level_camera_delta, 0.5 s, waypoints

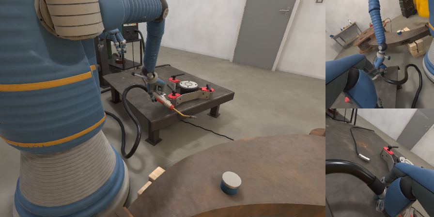R -44 655 1286, -3 100 2, 48 0 88, 0, tips 24 61 194, 40 81 198, 10 83 198, -19 69 90. L -379 318 1390, 0 100 -1, -92 0 38, 154, tips 26 17 196, 37 -167 198, 7 -168 200, -22 -169 194. Camera 744, 2 50 87, 100 -4 0

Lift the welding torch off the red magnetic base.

R499484487496501491500t507519494i498488495m499490495r500500501 L500500500500500500500t500500500i500500500m500500500r500500500
